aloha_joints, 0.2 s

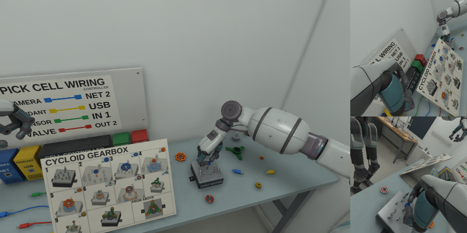R joints 37 64 -31 99 103 -80 -75, 543 -391 956, 1 1 -100, -5 100 1, 3, tips 24 40 134, 27 71 136, 9 56 78. L joints 109 63 -90 111 97 -59 -2, 643 217 1228, 0 0 -100, -65 76 0, 8, tips 24 -38 133, 26 -79 136, 9 -54 93. Torso joints 553. Base. Camera 130 -38 1553, 75 -35 -56, -42 -91 0
[1.901, 1.098, -1.572, 1.930, 1.701, -1.025, -0.033, 0.07, 0.024, -0.038, 0.133, 0.026, -0.079, 0.136, 0.009, -0.054, 0.093, 0.642, 1.122, -0.538, 1.727, 1.793, -1.397, -1.303, 0.02, 0.024, 0.040, 0.134, 0.027, 0.071, 0.136, 0.009, 0.056, 0.078, 0.553, 0.000, 0.000, 0.000]

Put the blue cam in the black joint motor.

[1.900, 1.098, -1.572, 1.929, 1.702, -1.024, -0.034, 0.07, 0.024, -0.038, 0.133, 0.026, -0.078, 0.136, 0.009, -0.055, 0.092, 0.636, 1.114, -0.545, 1.720, 1.778, -1.391, -1.305, 0.00, 0.025, 0.051, 0.129, 0.029, 0.060, 0.131, 0.009, 0.056, 0.078, 0.553, 0.000, 0.000, 0.000]
